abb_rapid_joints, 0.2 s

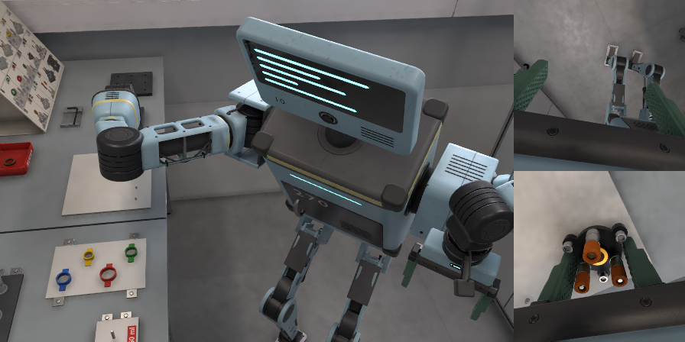R joints 128 21 94 120 86 80 107, 155 -614 18, -1 0 -100, -92 -39 1, 52. L joints 31 128 30 129 -43 85 -133, 319 292 244, 0 0 -100, 0 -100 0, 110. Torso joints 366. Base. Camera 909 260 951, -65 -38 -66, -53 85 3
T_ROB_R: MoveAbsJ [128.2,20.6,94.2,119.9,86.3,79.7,107.3], vmax, fine, tool0;
T_ROB_R: g_MoveTo 51.7;
T_ROB_L: MoveAbsJ [30.7,128.2,29.6,129.1,-42.8,85.4,-132.7], vmax, fine, tool0;
T_ROB_L: g_MoveTo 110.0;
Set_torso [366.3];
Set_base [0.0,0.0,0.0];

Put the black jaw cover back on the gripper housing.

T_ROB_R: MoveAbsJ [128.2,20.7,94.2,120.0,86.3,79.6,107.2], vmax, fine, tool0;
T_ROB_R: g_MoveTo 16.3;
Set_base [0.0,0.1,0.0];
